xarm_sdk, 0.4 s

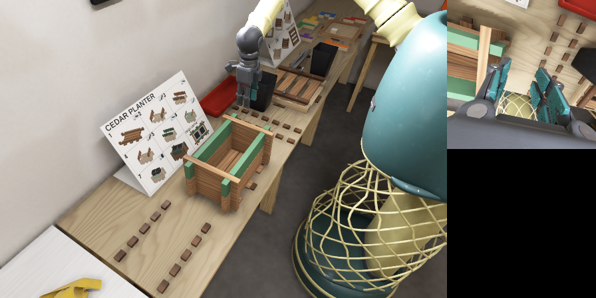R 633 9 222, -2 -2 -100, -24 -97 2, 46. Camera 453 902 854, 21 -68 -71, -96 -29 0
arm.set_servo_cartesian([632.8, 9.0, 222.1, 178.7, 0.8, -14.1])
arm.set_gripper_position(351)

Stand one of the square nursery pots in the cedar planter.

arm.set_servo_cartesian([631.0, -92.6, 229.1, 177.0, 0.6, -14.1])
